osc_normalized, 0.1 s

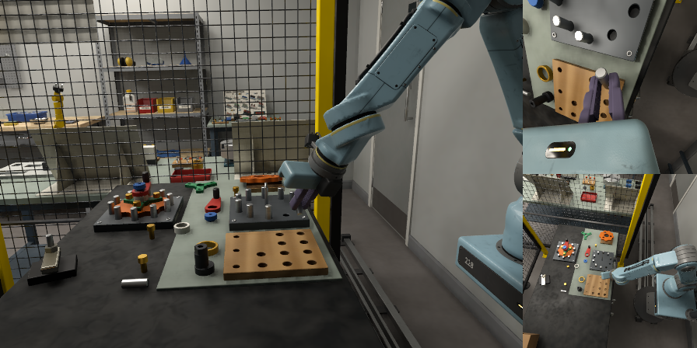R 571 6 66, 37 -38 -85, -89 -41 -21, 13. Base. Camera 685 692 318, -5 -96 -27, -100 6 -3

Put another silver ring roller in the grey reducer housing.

[-0.007, -0.025, 0.001, -0.052, -0.019, 0.020, 0.99, 0.000, 0.000, 0.000]
